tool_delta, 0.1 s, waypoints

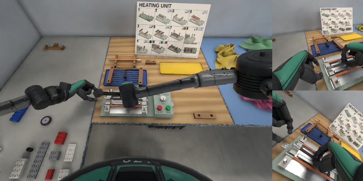R -50 515 309, -7 100 0, 1 0 100, 3, tips 15 36 123, 24 53 125, 6 54 124, -11 42 56, -22 42 51. L -189 491 312, 57 82 -1, -1 0 -100, 13, tips 15 -27 124, 15 -67 126, 7 -42 73, -10 -40 66, -22 -41 58. Base. Head 0 52. Camera 1363, 0 82 57, 100 0 0

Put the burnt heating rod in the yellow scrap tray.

R501500491500500498497t502517494i497490495m499492496r500500500l501500500 L499500489500500500499t500500500i500501500m500500500r500501499l501501501 B500500500 E500498
